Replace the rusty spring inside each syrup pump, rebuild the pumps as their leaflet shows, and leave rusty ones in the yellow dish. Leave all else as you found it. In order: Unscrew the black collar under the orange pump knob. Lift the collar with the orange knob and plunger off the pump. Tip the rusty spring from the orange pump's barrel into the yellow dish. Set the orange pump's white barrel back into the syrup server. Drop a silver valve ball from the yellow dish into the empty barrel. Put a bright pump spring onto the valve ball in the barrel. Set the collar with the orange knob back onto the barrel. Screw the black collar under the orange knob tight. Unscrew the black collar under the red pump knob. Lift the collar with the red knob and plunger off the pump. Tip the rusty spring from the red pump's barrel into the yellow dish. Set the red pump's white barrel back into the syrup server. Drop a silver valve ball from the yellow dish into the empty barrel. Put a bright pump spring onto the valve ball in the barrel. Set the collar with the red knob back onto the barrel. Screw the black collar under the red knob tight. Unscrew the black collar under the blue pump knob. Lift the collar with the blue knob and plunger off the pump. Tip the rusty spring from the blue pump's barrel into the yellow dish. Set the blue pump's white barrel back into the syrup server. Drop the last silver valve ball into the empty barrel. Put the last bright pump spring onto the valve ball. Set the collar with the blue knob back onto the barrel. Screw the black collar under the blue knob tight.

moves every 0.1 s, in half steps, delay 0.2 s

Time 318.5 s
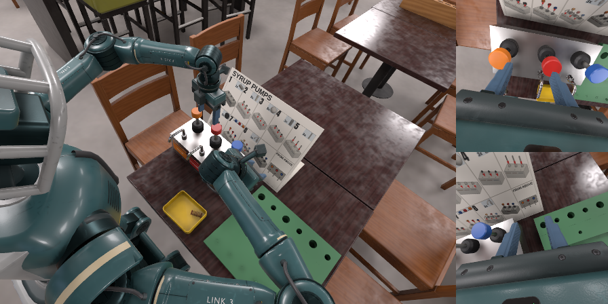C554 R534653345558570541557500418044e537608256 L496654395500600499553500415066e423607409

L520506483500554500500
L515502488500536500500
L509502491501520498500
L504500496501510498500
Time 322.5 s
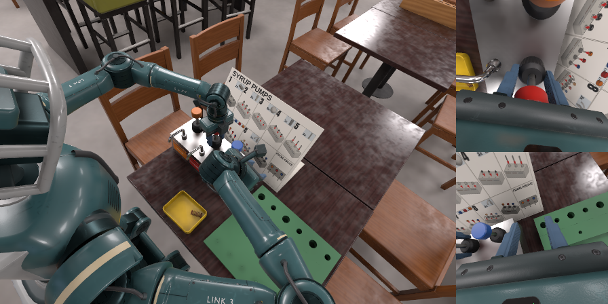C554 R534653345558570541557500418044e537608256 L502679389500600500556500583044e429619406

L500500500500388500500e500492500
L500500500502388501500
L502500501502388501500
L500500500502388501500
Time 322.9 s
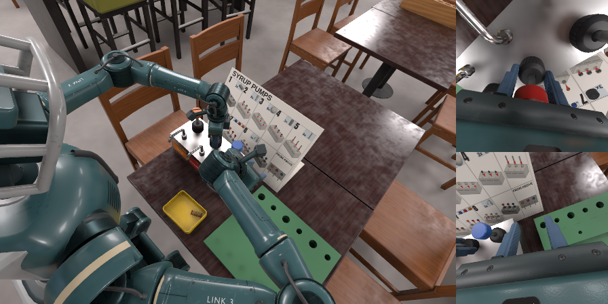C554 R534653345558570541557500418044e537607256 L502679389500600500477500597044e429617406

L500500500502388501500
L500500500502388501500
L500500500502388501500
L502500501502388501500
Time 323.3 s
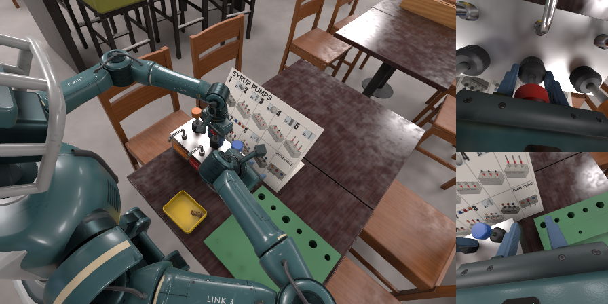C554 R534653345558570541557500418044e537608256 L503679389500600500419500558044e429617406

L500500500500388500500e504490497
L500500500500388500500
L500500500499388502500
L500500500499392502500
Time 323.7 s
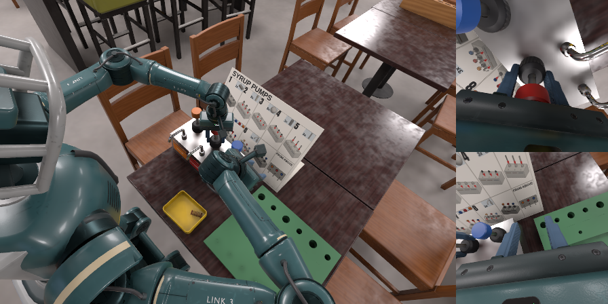C554 R534653345558571541557500418044e537608256 L503679390500600500402500480044e429615405

L500500500500414500500
L500500500500438500515
L500500500499468502511
hold
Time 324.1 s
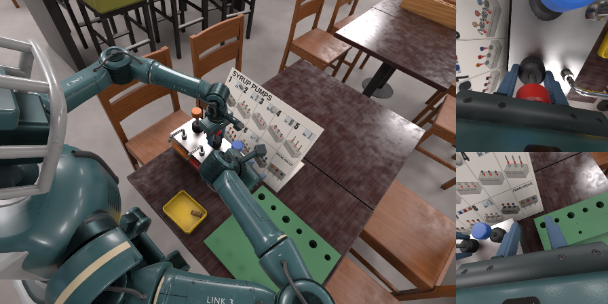C554 R534653345558570541557500418044e537608256 L503679390500600500436500423055e429614405

L500500500500498500500
L500500500500506500500
L500500500500542500500
L500500500500580500500
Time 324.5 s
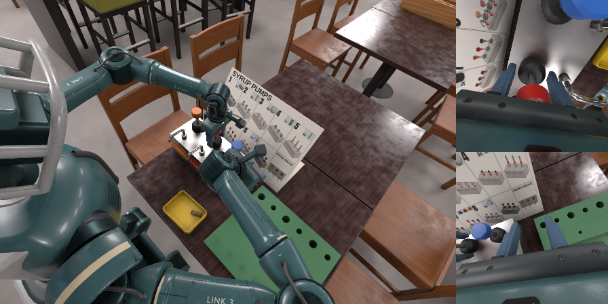C554 R534653345558570541557500418044e537608256 L503679390499600500433499425055e430614405

L500500500500602500500
L499500502500608500500
L500500500500612500500
L500502500500612500500
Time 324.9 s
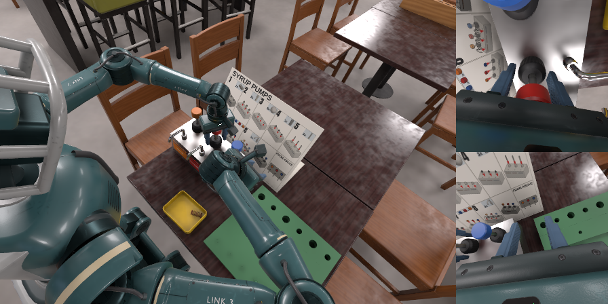C554 R534653345558570541557500418044e537608256 L503679390499600500400499490055e429615405

L500502500500612500500
L500502500500612500500
L500500500500610500500
L500500500500612500500
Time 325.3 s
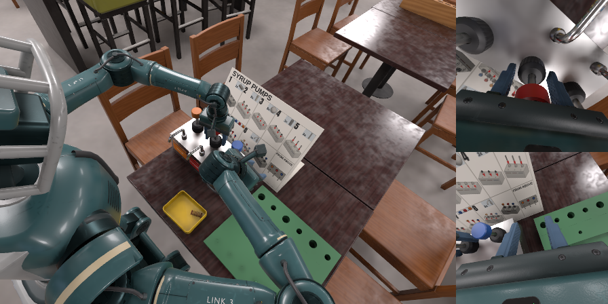C554 R534653345558570541557500418044e537608256 L503679389499600501425499566055e429617405

L500500500500612500500
L500502500500612500500
L500500500500612500500
L500500500500612500500
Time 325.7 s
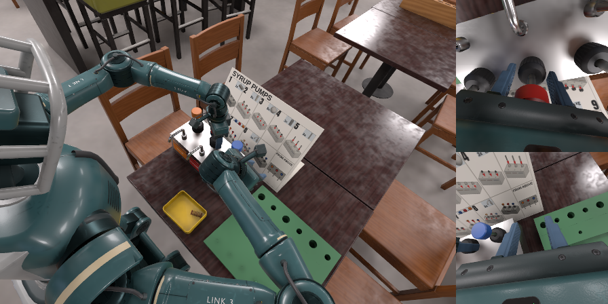C554 R534653345558570541557500418044e537608256 L502679389500600501488499599055e429618406

L500500500500612500500
L500502500500610500500
L500502500500612500500
L500500500500612500500
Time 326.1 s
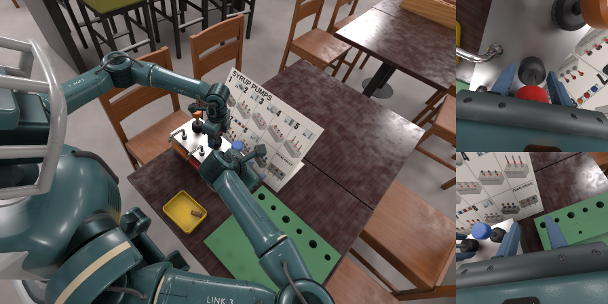C554 R534653345558570541557500418044e537608256 L502679389501600501564499576055e429619406

L500500500500612500500
L500500500500612500500
L500500500500612500500
L500500500500612500500
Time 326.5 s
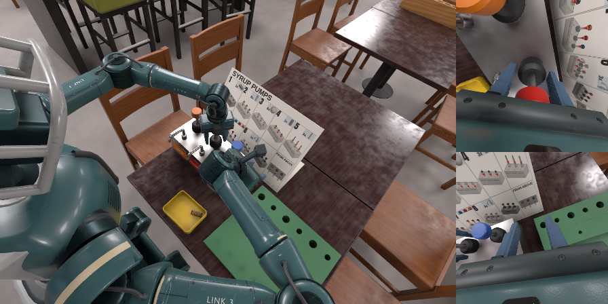C554 R534653345558570541557500418044e537608256 L502679390501600500600499504055e429619406

L500500500500612500500
L500500500500610500500
L500502500500610500500
L502502501502606501500
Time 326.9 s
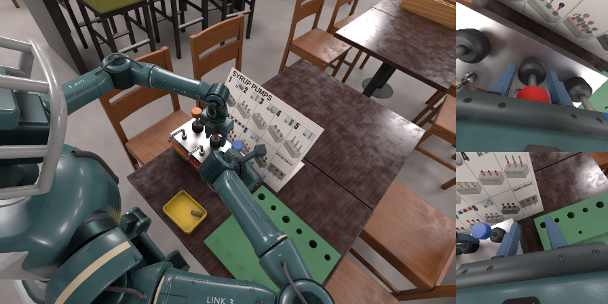C554 R534653345558570541557500418044e537608256 L502679390501600499571499430055e429620406

L502502501502586501500
L500500500500558500479
L500500500500532500500
L500500500500514500500
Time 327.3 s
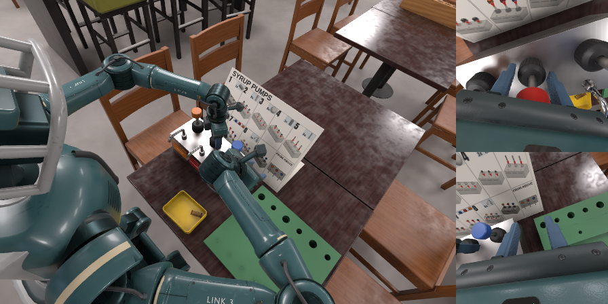C554 R534653345558570541557500418044e537608256 L502679390500600499517499401050e429620406

L500500500
hold
hold
L500500500500458500500
L500500500500416500500e501490498
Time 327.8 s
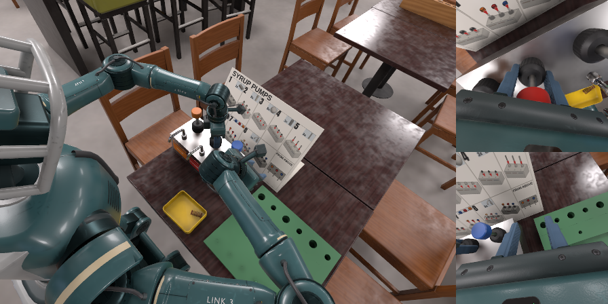C554 R534653345558570541557500418044e537608256 L502679390500600499510499401044e429620406

L498500499500396500500
L498500499500392500500
L498500499499388502500
L501498498499388502500
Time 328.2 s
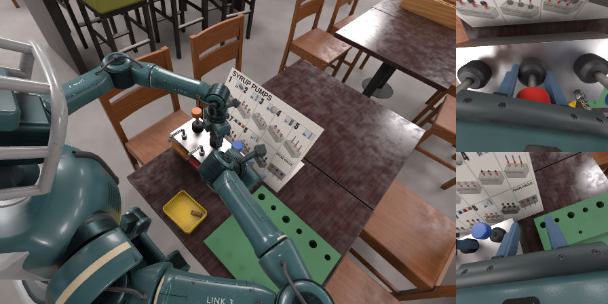C554 R534653345558571541557500418044e537608255 L502679390501600500571499430044e429619406

L501498498500388500500
L500500500500388500500
L500498500500388500500
L500498500500388500500
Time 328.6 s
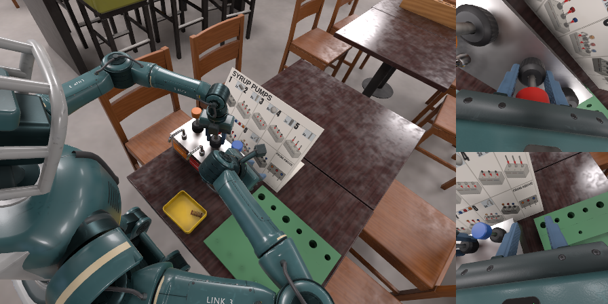C554 R534653345558570541557500418044e537608256 L502679390501600500600499505044e429619406

L501498498500388500500
L501498498500388500500
L501498498500388500500
L501498498500388500500
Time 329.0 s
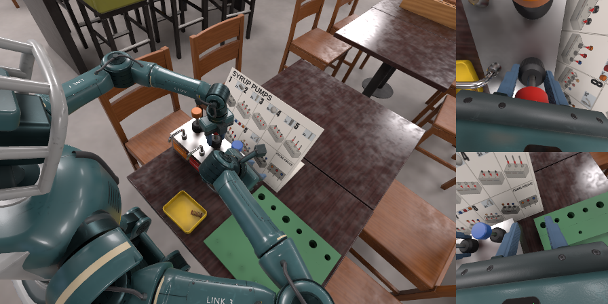C554 R534653345558570541557500418044e537608255 L502679389500600501564499577044e429618406

L501498498500388500500
L503498499500388500500
L503498499500388500500
L502498501501388498500
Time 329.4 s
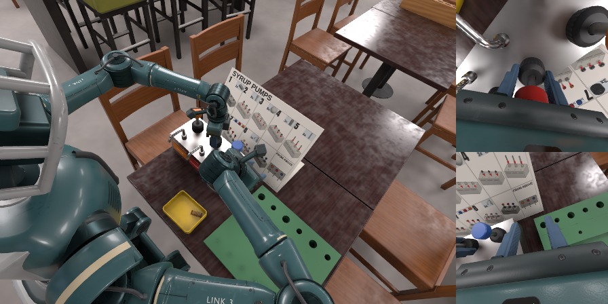C554 R534653345558570541557500418044e537608255 L502679389500600501497499600044e429618406

L502498501501388498500
L502498501500388500500
L502498501500386500500
L502498501500388500500
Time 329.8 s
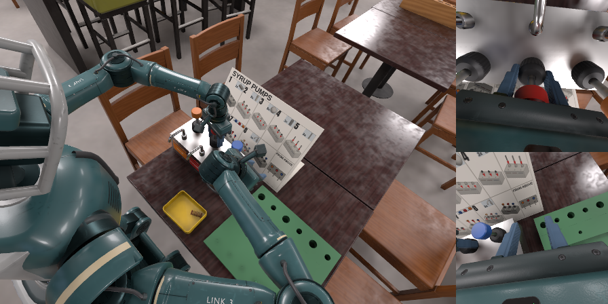C554 R534653345558570541557500418044e537608255 L503679389499600500425499566044e429617405

L501498503500388500500e500490500
L501498503500388500500
L499498502500388500500
L499498502502392501500
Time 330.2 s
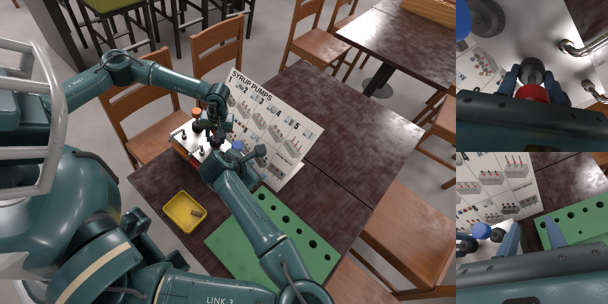C554 R534653345558570541557500418044e537608256 L503679390499600500401499490044e429616405

L499498502502414501500
L499498502500440500514
L499498502500468500511
hold
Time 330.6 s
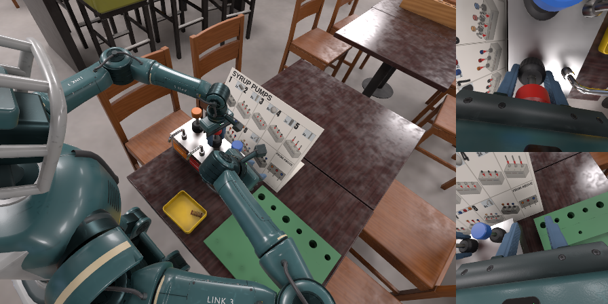C554 R534653345558570541557500418044e537608256 L503679390500600499433499425048e429615405

L500502500502498501500
L500502500502506501500
L500500500500542500500
L500500500500580500500
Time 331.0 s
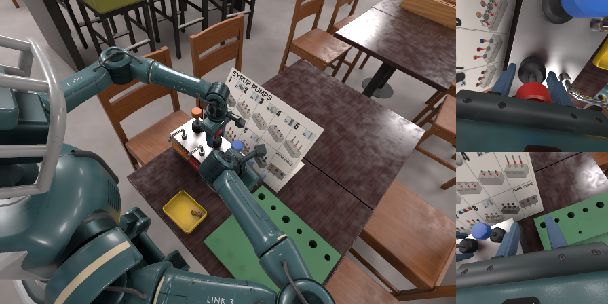C554 R534653345558570541557500418044e537608256 L503679390500600500436500423055e429615405

L498500499500602500500
L499502497500608500500
L501502498500612500500
L500502500500612500500
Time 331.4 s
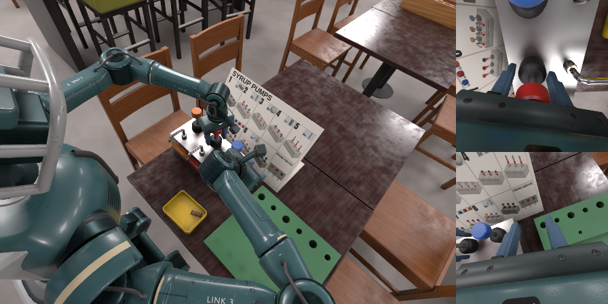C554 R534653345558570541557500418044e537608256 L503679390500600500405500470055e429616406

L502500501500612500500
L502500501500612500500
L500500500500612500500
L498500499500612500500
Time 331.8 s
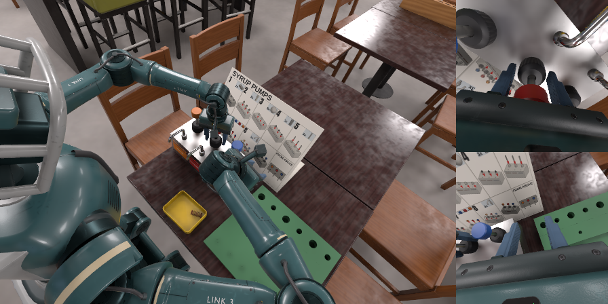C554 R534653345558570541557500418044e537608256 L503679389500600500419500558055e429617405

L500500500500612500500
L500500500500612500500
L500500500500612500500
L500502500500612500500
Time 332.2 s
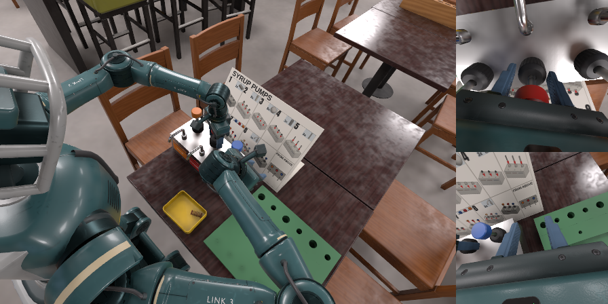C554 R534653345558570541557500418044e537608256 L503679389500600500478499598055e429618406

L501502503500610500500
L502502501500612500500
L500500500500612500500
L498500499500612500500
